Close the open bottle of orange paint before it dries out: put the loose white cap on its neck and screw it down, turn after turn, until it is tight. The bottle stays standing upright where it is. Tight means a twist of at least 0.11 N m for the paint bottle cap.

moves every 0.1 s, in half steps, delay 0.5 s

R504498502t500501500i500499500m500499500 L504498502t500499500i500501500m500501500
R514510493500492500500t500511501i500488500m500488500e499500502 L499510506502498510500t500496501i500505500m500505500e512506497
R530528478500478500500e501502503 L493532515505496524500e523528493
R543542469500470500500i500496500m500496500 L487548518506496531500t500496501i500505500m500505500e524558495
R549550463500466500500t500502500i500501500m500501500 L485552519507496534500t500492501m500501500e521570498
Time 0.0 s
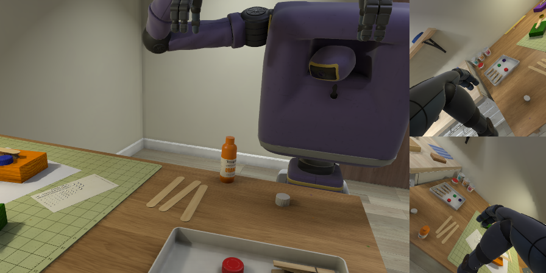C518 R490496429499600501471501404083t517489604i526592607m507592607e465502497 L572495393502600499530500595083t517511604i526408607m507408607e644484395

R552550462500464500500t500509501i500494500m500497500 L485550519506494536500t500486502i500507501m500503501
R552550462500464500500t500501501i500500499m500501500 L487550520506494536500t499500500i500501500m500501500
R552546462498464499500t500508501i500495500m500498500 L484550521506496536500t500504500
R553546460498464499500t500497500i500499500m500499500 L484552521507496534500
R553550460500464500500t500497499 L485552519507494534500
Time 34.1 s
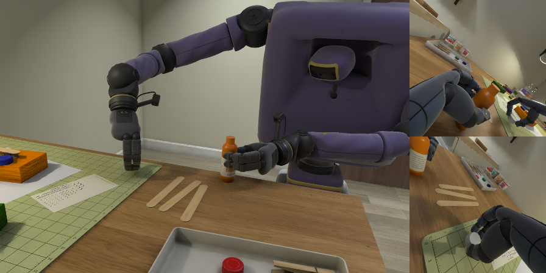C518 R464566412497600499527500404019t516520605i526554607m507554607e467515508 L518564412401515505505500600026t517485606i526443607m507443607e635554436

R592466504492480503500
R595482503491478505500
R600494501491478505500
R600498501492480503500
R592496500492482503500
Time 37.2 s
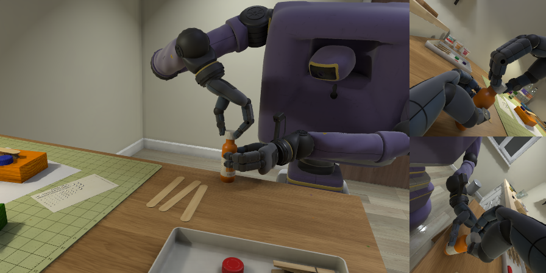C518 R517549411498600493597500474017t516520605i526553606m507553606e473520485 L517564412401515505505500600026t517485606i526443607m507443607e635554436

hold
R503504503
R503508503
R503508503t506530489i500480490m500489496
R501506503500502500500t507533487i500478489m500487495
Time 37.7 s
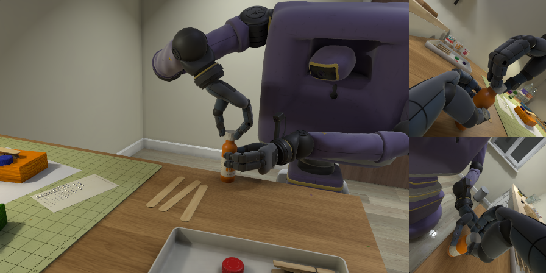C518 R517549411499600499598501481017t516521605i526553606m507553606e475520481 L517564412401515505505500600026t517485606i526443607m507443607e635554436

R501502503500520500500t507536484i500476487m500486494e492496514
R501502503502542501500e485494528
R499502502502566501500
R499502502500582500500
R500502504500588500500
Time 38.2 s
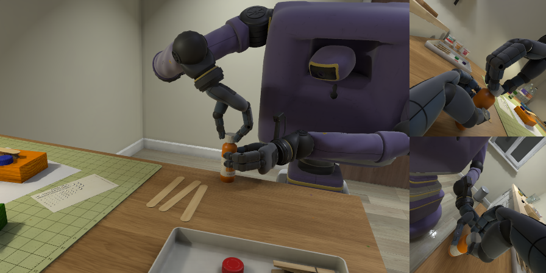C518 R517551411499600499598501481017t516521605i526553606m507553606e475521482 L517564412401515505505500600026t517485606i526443607m507443607e635554436

R500502504500588500500e495508535
R501502503502586501500e504514521
R501502503502586501500e507518508
R501502503499588502500 Lt504463486i500525487m500515494
R501502503499596502500
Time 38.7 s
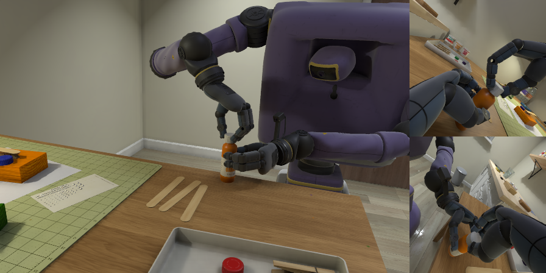C518 R517551411498600500570501429017t516521605i526553606m507553606e471519493 L517564412401515505505500600026t517485606i526443607m507443607e635554436

R500500504500600500500
R500500504500602500500
R500500504500596500500
R502500505502572501500
R502500505502552501500e529516460
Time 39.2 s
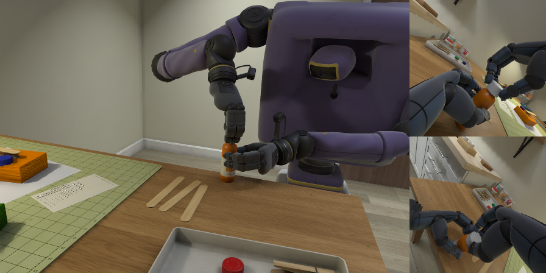C518 R516551411498600501506501400016t516521605i526553606m507553606e472523495 L517564412401515505505500600026t517485606i526443607m507443607e635554436

R503500503502538501500e503482464
R504500502500536500500e477436459
R503500503500536500500e469408456
R503500503502540501500e478398451
R503500503503546499500e491400446
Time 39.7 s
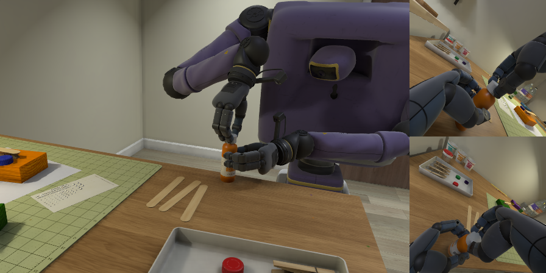C518 R516551412500600501433501425017t516521605i526553606m507553606e482533482 L517564412401515505505500600026t517485606i526444607m507444607e635554436

R501500503501552498500e502408446
R500500504500554500500e513424451
R502498505502552501500e520440456
R502498505502550501500e521454463
R503498503500536500500e514474478
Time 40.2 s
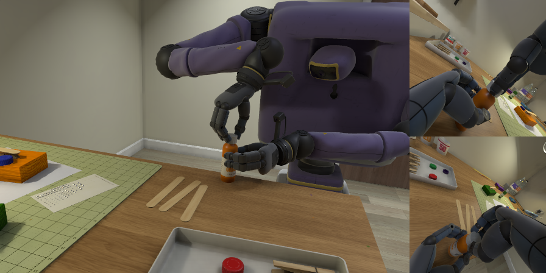C518 R516551412500600501412501453016t516521605i526553606m507553606e479517471 L518564412401515505505500600026t517486606i526444607m507444607e635554436

Re509490491
hold
hold
Rt508533487i500478488m500488495
Rt503516496i500490496m500494498
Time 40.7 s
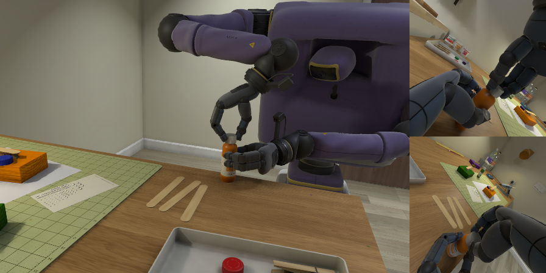C518 R516551413500600501400500498016t516521605i526553606m507553606e482498459 L517564412401515505505500600026t517486606i526444606m507444607e635555436

Rt500499500i500501500m500501500
Rt499498500i500503500m500503500
Rt500496500i500505500m500505500
Rt500491500i500513500m500512500
R502498501i500513500m500510500
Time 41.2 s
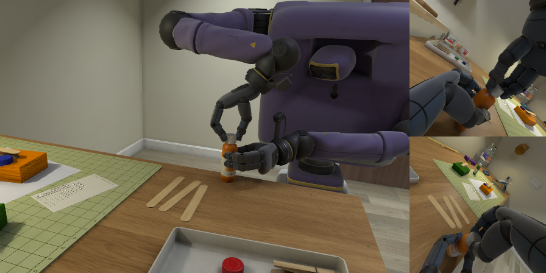C518 R516551413500600501400500502017t517521605i526553606m507553606e483496458 L518564412401515505505500600026t517486606i526444606m507444607e635554436

Rt500497500i500508500
Rt501501500i500502500
Rt501503500
hold
R502498501500484500500e495488502
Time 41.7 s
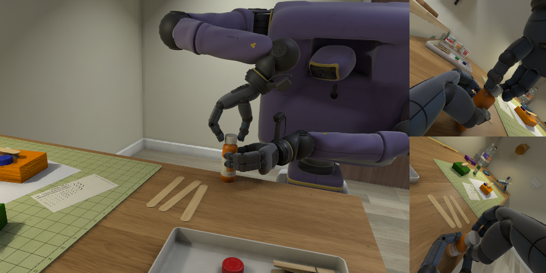C518 R516551413501600501400501502034t516513606i526563607m507563607e483496458 L518564412401515505505500600026t517485606i526444607m507444607e635554436

R502498501500464500500e485480513
R500498500500438500500e474478530
R502496501500414500500e463478549
R502498501500400500500e455480565
R503498499500396500500e453484575
R503498499500398500500e457488581
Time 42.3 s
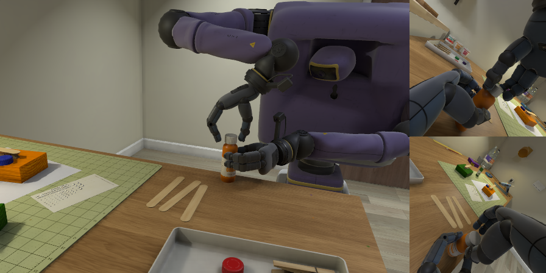C518 R516552413501600501400501493038t517514606i526567607m507567607e482495458 L518564412401515505505500600026t517485606i526444607m507444607e635554436

R503498499500398500500e462492584
R502496501500402500500e471490575
R502498501500412500500e479492556
R501496498500420500500e487490538
R503496499500430500500e494488524
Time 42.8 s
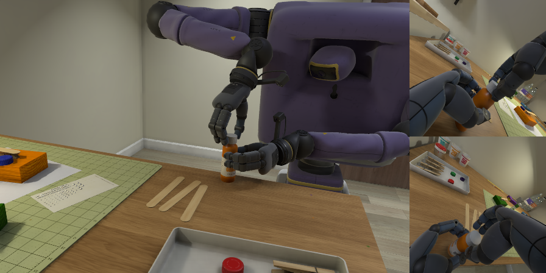C518 R516552412499600502445501416038t517514606i526567607m507567607e470489476 L518564412401515505505500600026t517485606i526444607m507444607e635554436

R504496502500438500500
R504498502500442500500
R503500499500446500500
R504498500500448500500
R504496502500460500500
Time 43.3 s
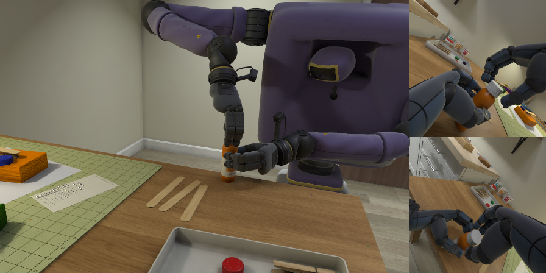C518 R516552411498600501516502401038t517514606i526567607m507567607e466487489 L518564412401515505505500600026t517485606i526444607m507444607e635555436

R504496502
R503498503500496500500
hold
Rt500501500i500498500m500498500
Rt500505500i500495500m500495500
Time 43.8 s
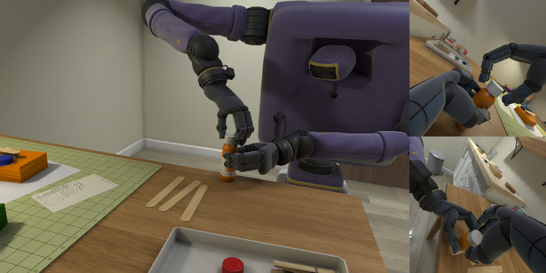C518 R516552411498600500563501422038t517514606i526567607m507567607e466485489 L518564412401515505505500600026t517485606i526444607m507444607e635554436

Ri500494500m500494500
Rt500505500i500495500m500495500
Rt500504500i500494500m500494500
Rt500504500i500494500m500494500
Rt500504500i500494500m500494500
Rt499500500i500501500m500494500
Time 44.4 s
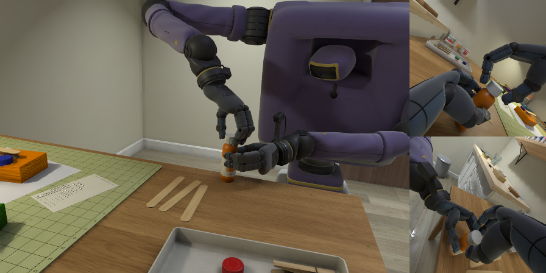C518 R517552411498600500564501424030t517517606i526563607m507563607e466485489 L518564412401515505505500600026t517485606i526444607m507444607e635554436

Rt500509498i500494498m500497499
Rt502523492i500485493m500492496
Rt504534486i500477488m500487494
R502498501500512500500t505534484i500476487m500487494
R501496503500534500500t504527490i500481491m500490496
R501496503499548502500t504524491i500483492m500491496
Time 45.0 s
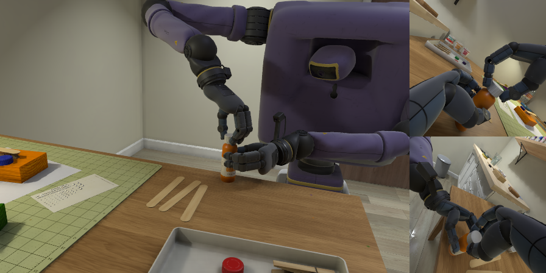C518 R517552411498600500564501424019t516522605i526556607m507556607e466485489 L517564412401515505505500600026t517485606i526444607m507444607e635554436

R502498501499556502500e498518505
R502498501500558500500e498526499
R501496503500562500500
R502496501500568500500
R502496501498576499500t505527489i500481491m500490496
R502498501498584499500t505524492i500483493m500491497
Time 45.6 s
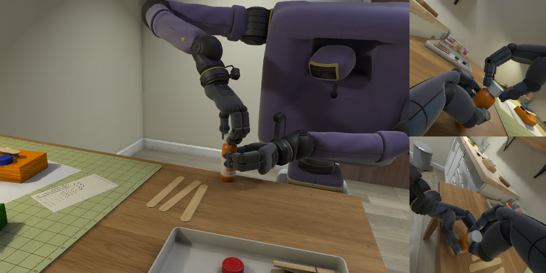C518 R516552411498600501538502407018t516523605i526556606m507556606e465486491 L517564412401515505505500600026t517485606i526444607m507444607e635554436

R501496503500594500500e527508429
R501496503500600500500t505524491e538506416
R501498503499604502500e544512412
R500498504501604503500e548516418
R500496504502604501500t506526490i500482491m500490496e552492423
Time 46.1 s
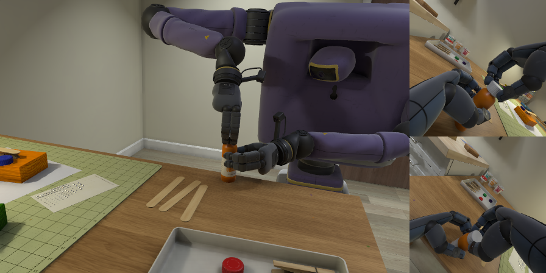C518 R516552412499600501473501404017t516523605i526556606m507556606e467491484 L517564412401515505505500600026t517485606i526444607m507444607e635555436

R500496504500592500500t508529488i500480489m500489495e549468434
R500496504499572502500t510532486i500478488m500487494e540462450
R500496504499546502500t512533485i500477488e526474470
R501496503500522500500m500488495
hold
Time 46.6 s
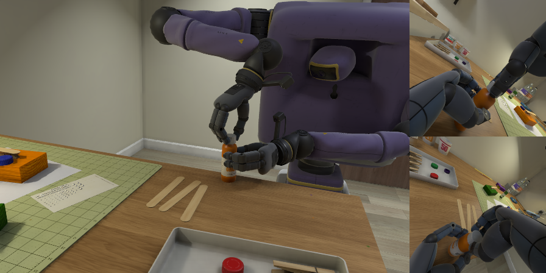C518 R516552412501600502406502465017t513523605i526556607m507556607e478492463 L517563412401515505506500600026t517485606i526444607m507444607e635554436

hold
Rt514534484
hold
hold
Rt508518495i500488495m500494498 Lt502480496i500513495m500507498
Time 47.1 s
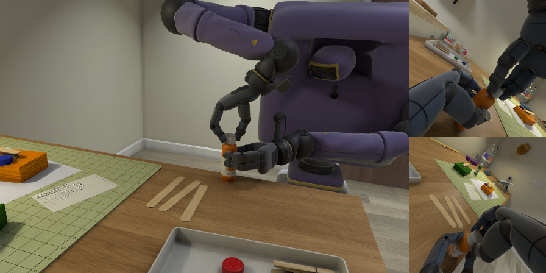C518 R516552413501600501400501501016t511523605i526555606m507555606e484486456 L517563412401515506506500600026t517485606i526444607m507444607e635554436

Rt499500500i500499500m500499500 Lt500501500i500501500m500501500
Rt500498500i500502500m500502500 Lt500502500i500498500m500498500
Rt501497500i500504500m500504500 Lt500503500i500496500m500496500
Rt503491500i500511500m500511500 Lt500506499i500488499m500488499
Rt505486500i500517500m500515500 Lt500515499i500481500m500478499
Rt505490500i500512500m500511500 Lt500510500m500483500
Ri500505500m500505500 Lt500504500i500491500m500491500
Rt502500501
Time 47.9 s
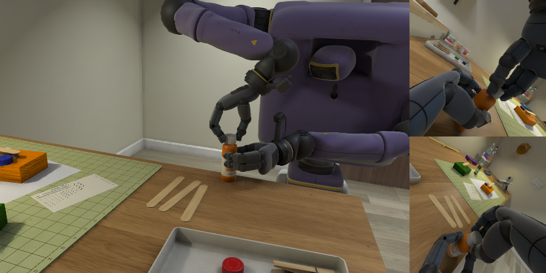C518 R516552413501600501400501501021t510520605i526557606m507557606e484487456 L518564412401515505505500600031t517489606i526442607m507442607e635554436

Lt500498500
R503484503e503484497 L510496502e507498490
R504460506e505454498 L524494500t500499500e522500481
R507440510499496502500e507430503 L540494498e538508489
R508432517499490502500e508420512 L552492501e551522510
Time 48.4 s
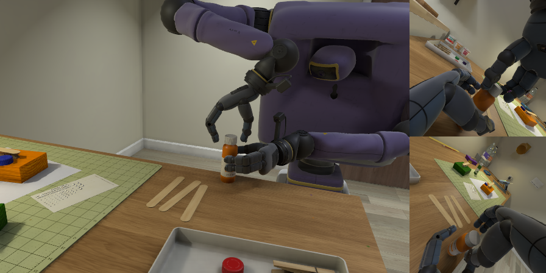C518 R516552413501600501400501501047t516509605i526571607m507571607e484487456 L518564412401515505505500600061t517499605i526422607m507422607e635554436

R508436521502482501500e500432520 L563486506e559524515
R506450525502472501500e490456528 L569482513500498500500e565518507
R507460527500466500500e483472534 L566480519e562510499
R508462532500464500500 L559482520
R509460533502466501500 L552484517500498500500
